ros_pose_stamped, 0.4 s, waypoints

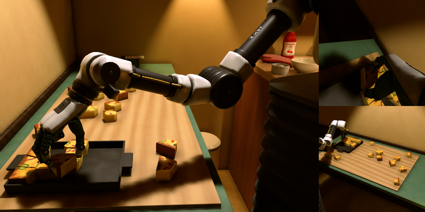R 644 -225 83, 2 1 -100, 98 20 2, 52, tips 14 12 124, 24 79 125, 6 80 125, -10 43 56, -22 42 51. Base. Camera 692 406 439, -39 -85 -36, -91 42 1
pose: {position: {x: 0.6441, y: -0.2245, z: 0.0831}, orientation: {x: 0.633, y: 0.774, z: 0.009, w: 0.004}}
gripper: {position: 0.0523}
thumb: {thumb_x: 0.0143, thumb_y: 0.0120, thumb_z: 0.1244}
index: {index_x: 0.0238, index_y: 0.0790, index_z: 0.1254}
middle: {middle_x: 0.0059, middle_y: 0.0796, middle_z: 0.1252}
ring: {ring_x: -0.0100, ring_y: 0.0432, ring_z: 0.0558}
little: {little_x: -0.0217, little_y: 0.0416, little_z: 0.0513}
base: {forward: 0.0000, left: 0.0000, turn_left: 0.000}

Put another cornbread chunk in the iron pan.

pose: {position: {x: 0.6437, y: -0.2268, z: 0.0681}, orientation: {x: 0.633, y: 0.774, z: 0.009, w: 0.004}}
gripper: {position: 0.0372}
thumb: {thumb_x: 0.0141, thumb_y: 0.0213, thumb_z: 0.1230}
index: {index_x: 0.0232, index_y: 0.0748, index_z: 0.1248}
middle: {middle_x: 0.0064, middle_y: 0.0748, middle_z: 0.1244}
ring: {ring_x: -0.0103, ring_y: 0.0426, ring_z: 0.0559}
little: {little_x: -0.0209, little_y: 0.0407, little_z: 0.0521}
base: {forward: 0.0000, left: 0.0000, turn_left: 0.001}
